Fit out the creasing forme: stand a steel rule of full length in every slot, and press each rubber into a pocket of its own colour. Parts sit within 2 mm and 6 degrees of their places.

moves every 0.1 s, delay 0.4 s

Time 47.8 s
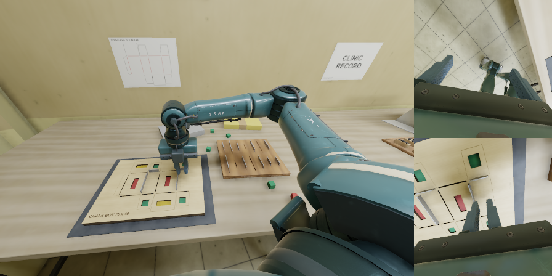C534 R476592333500600499600500507015e551535341 L373578245500600501563500578110e372544173 E466535

R566501517
R566499518
R566497519
R563498519500501500500
R555501517
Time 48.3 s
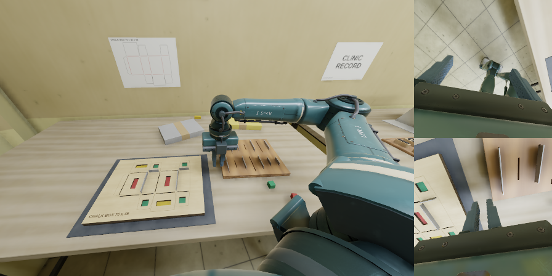C534 R509592341499600499600501506015e583538329 L373578245500600501563500578110e372544173 E466535

R543503514
R529505508
R516505503
Re501504496
R502501501
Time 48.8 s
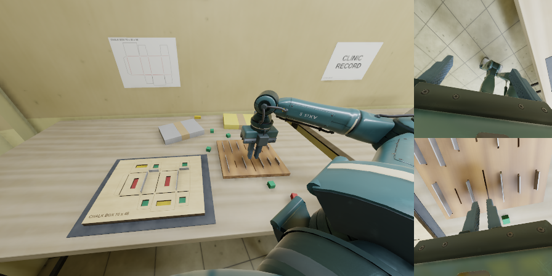C534 R542591350499600499600501505015e604543308 L373578245500600501563500578110e372544173 E466535

hold
hold
R500506500
R501511501500501500500
R502514500
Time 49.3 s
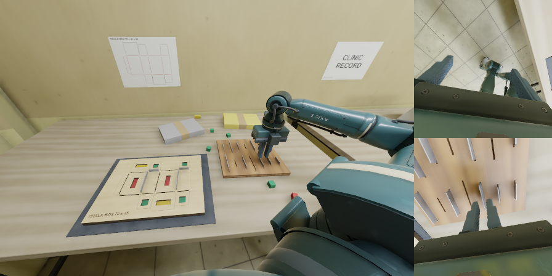C534 R551592352500600499600501505015e607543303 L373577245500600501563500578110e372544173 E466535

R501513500
R500510500
R499507501500500500485
hold
R500502500
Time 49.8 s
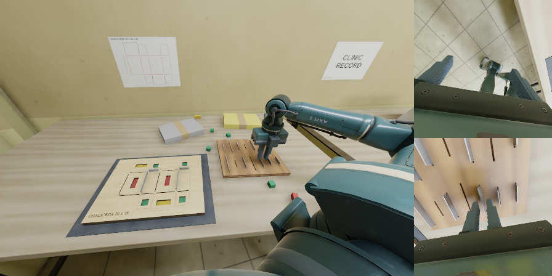C534 R552596353500600499600500504015e607543303 L373577245500600501563500578110e372544173 E466535

hold
R500499500
R500490499
R499480498
R494476497501497500500
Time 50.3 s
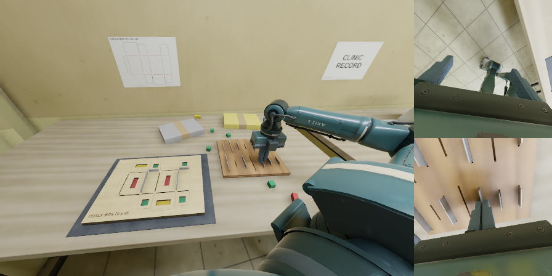C534 R551599353500600499600500504001e607543303 L373577245500600501563500578110e372544173 E466535

R487479495500493500500
R474484491500486500500
R462489486500480500500
R451495481500474500500
R444499479500471500500e472490533
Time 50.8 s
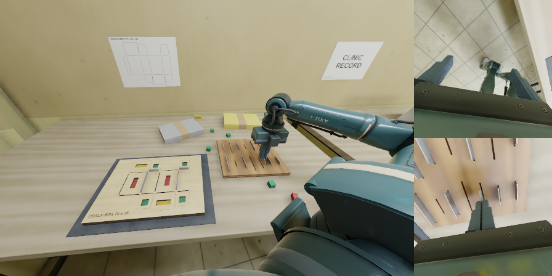C534 R550593352499600500600501506001e607543303 L373577245500600501563500578110e372544173 E466535

R439501477500469500500e464486538 Le500495498
R437500476500469500500e458486539
R437499475499469500500e451487538
R438498476499469500500e445489535
R438498476500469501500
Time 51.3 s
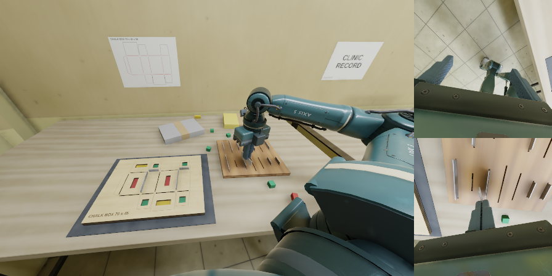C534 R530588344500600500590500543001e598541316 L373578245499600501563500578110e372544173 E466535

R438500475500469501500
R438502477500469501500
R439504478500469500500
R446507481500472501500e442498507
R456510484499478501500
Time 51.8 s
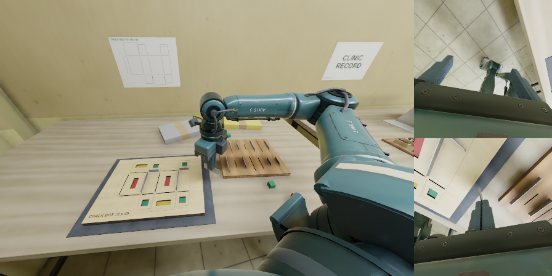C534 R497588332501600500552500585001e571534335 L373578245499600501563500578110e372544173 E466535

R469509488500484501500
R480507492500490501500
R492505496500495501500
R498504499
hold
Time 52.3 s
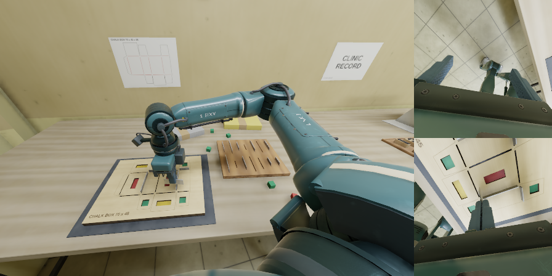C534 R468591321501600500502500600001e539533342 L373578245499600501563500578110e372544173 E466535

R500501500
hold
hold
hold
R500502500
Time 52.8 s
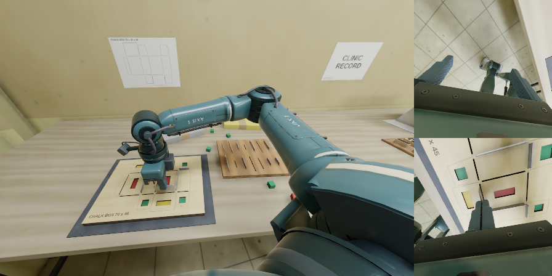C534 R462594319500600500492500600001e533535342 L373578245499600501563500578110e372544173 E466535

R500504500500501500500
R500505501
R500505501
R499505500
R499505500
R500505500
R500505500
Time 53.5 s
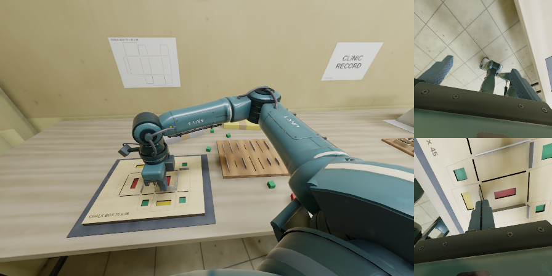C534 R462595319500600500493500600001e533536342 L373578245500600501563500578110e372544173 E466535

R500505500
R500505500
R500506500
R500505499
R500505499
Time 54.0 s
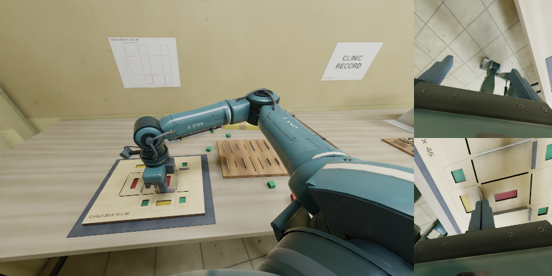C534 R462598319500600500493500600001e533537342 L373578245500600501563500578110e372544173 E466535

R501505499
hold
hold
R500500500
hold
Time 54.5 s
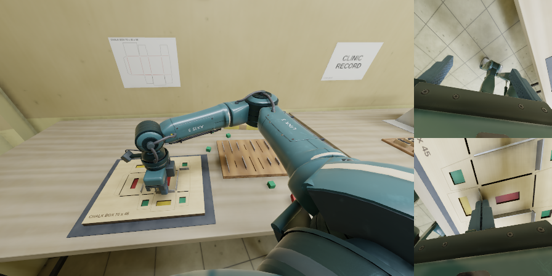C534 R462600319500600500493500600001e533538342 L373578245500600501563500578110e372544173 E466535

hold
hold
R500500500500500500514
R500500500500500500510
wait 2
R500497500
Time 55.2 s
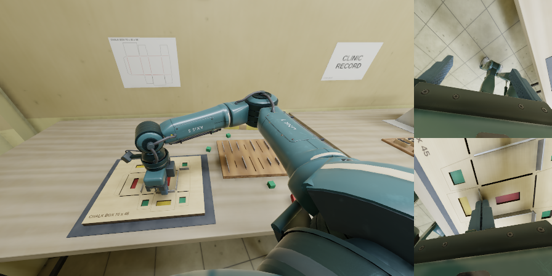C534 R462601319500600500493500600001e533538342 L373578245500600501563500578110e372544173 E466535

R501489500
R503482501500501500504
R508481503500503500500
R517484506500508500500
R530489511500514499500
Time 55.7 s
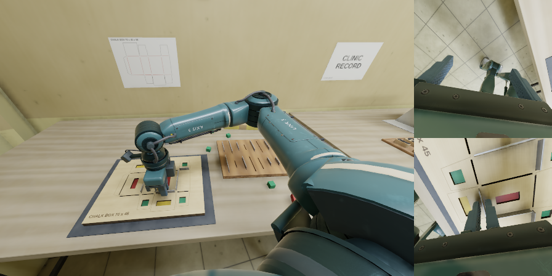C534 R462600319500600500493500600011e533538342 L373578245500600501563500578110e372544173 E466535

R542494515500519500500
R552499519500523500500
R557501521500526500500
R558500522499527499500
R556499521499527499500e559502478
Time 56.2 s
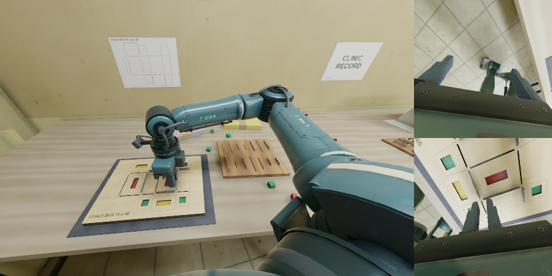C534 R472592322501600500508500600015e541535342 L373578245500600501563500578110e372544173 E466535

R556499521500527499500
R556499520500527500500
R557500520500527500500
R557501521500527499500
R558502524500527499500
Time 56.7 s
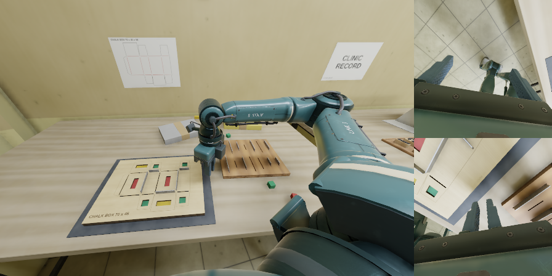C534 R501591333500600499554501584015e573537334 L373578245500600501563500578110e372544173 E466535

R557501524500527499500
R558500520500527499500
R557500516500526499500
R551501515500523500500e516508471
R541502513500518499500
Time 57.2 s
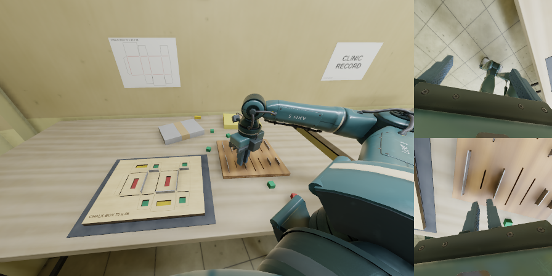C534 R532592344499600499588501548015e598541316 L373578245500600501563500578110e372544173 E466535

R528503510501512499500
R515503507501507499500
R506502503
R501501501500501500500
hold
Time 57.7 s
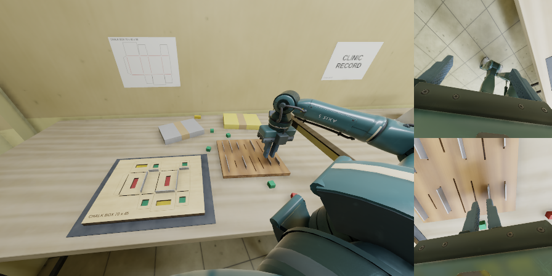C534 R558592352500600499600501508015e609544299 L373577245500600501563500578110e372544173 E466535

hold
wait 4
R499505500
R499511500500499500500
R499514500
R499513501
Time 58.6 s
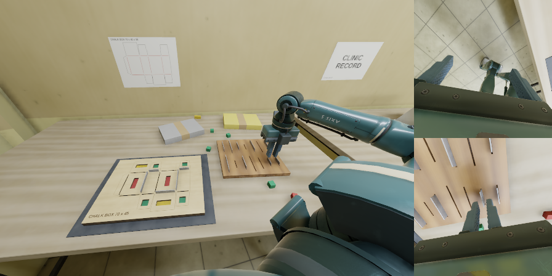C534 R560593353500600500600500504015e610545298 L373577245500600501563500578110e372544173 E466535

R500511501
R500508501500500500485
hold
R500501500
hold
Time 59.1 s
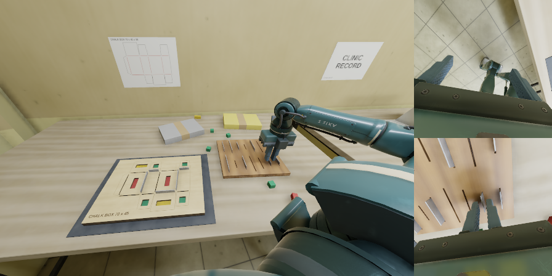C534 R560598353500600499600500505015e610544298 L373577245500600501563500578110e372544173 E466535

R500498500
R499489499
R498478499
R493476497500497500500
R486479494500494500500
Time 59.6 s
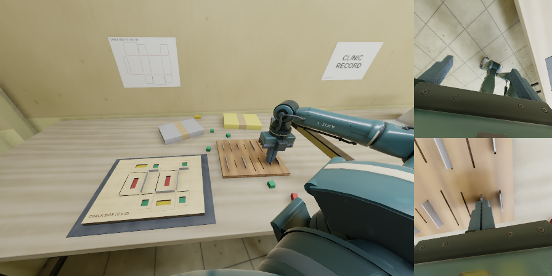C534 R560600353500600499600500505001e610544298 L373577245499600501563500578110e372544173 E466535

R472484490500488500500
R459487486500483500500
R445493481499478500500
R436498477499475500500
R432500477500473500500e465490542
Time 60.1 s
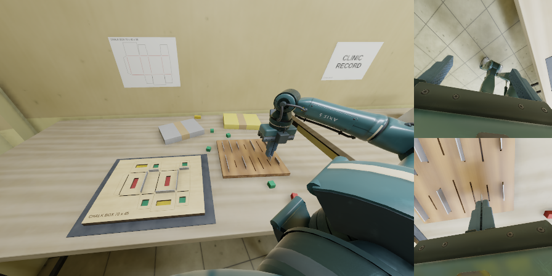C534 R556590351500600500599500511001e609544299 L373577245499600501563500578110e372544173 E466535

R433499479500473500500e458487543
R433499480500473501500e452486542
R433500479500473501500e443489540
R433501478500473501500e440488535
R435502479500473500500
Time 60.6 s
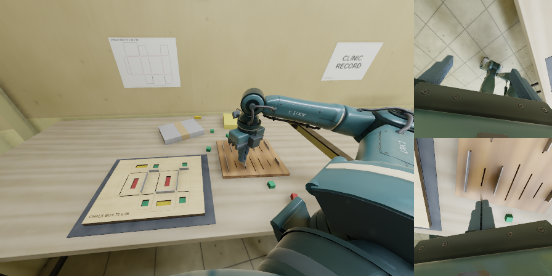C534 R524588341501600499585500552001e597541317 L373578245499600501563500578110e372545173 E466535

R434500480500473500500
R434498480499473501500
R432500480499472501500
R434503481500474501500
R442506482500477501500
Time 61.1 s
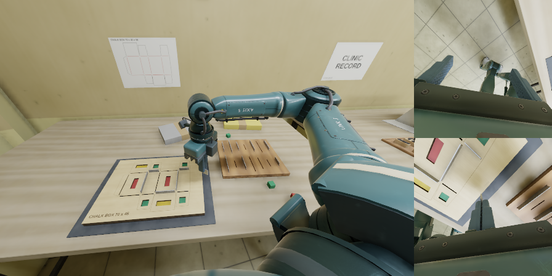C534 R490588330502600500550499587001e567534337 L373578245499600501563500578110e372544173 E466535

R451508484500480501500e452500494
R465509490500485501500e467501494
R478507495501491501500
R489507498500496501500
R496506500
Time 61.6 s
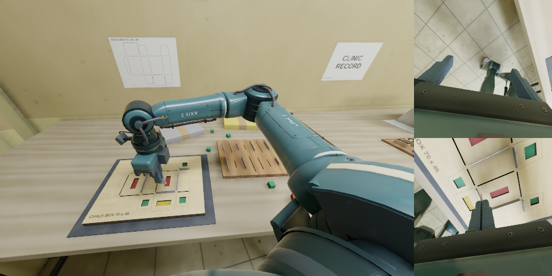C534 R457589320502600499505501600001e530534341 L373578245499600501563500578110e372544173 E466535

R499504501
hold
hold
hold
R500501500
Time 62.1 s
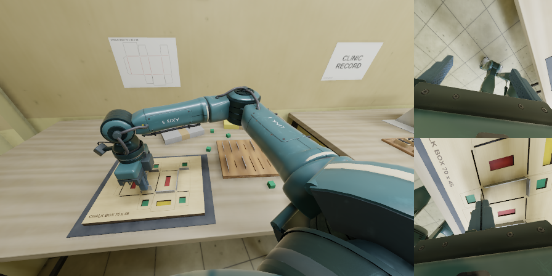C534 R448593317501600499493501600001e519535339 L373578245499600501563500578110e372544173 E466535

R499503500
R498505500
R497506500
R498506501
R499506501
R500506500
R500506500
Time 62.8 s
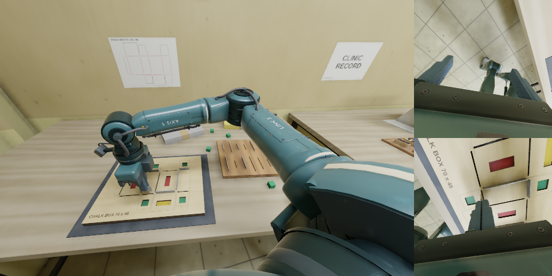C534 R448594317501600499493501600001e519536339 L373578245500600501563500578110e372544173 E466535

R500506500
R500506500
R500507500
R500509500
R499510500
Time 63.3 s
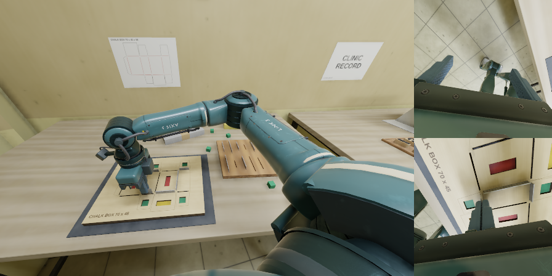C534 R447597318501600500493501600001e518537339 L373578245500600501563500578110e372544173 E466535

R499506500
R499504500
hold
hold
R499500500
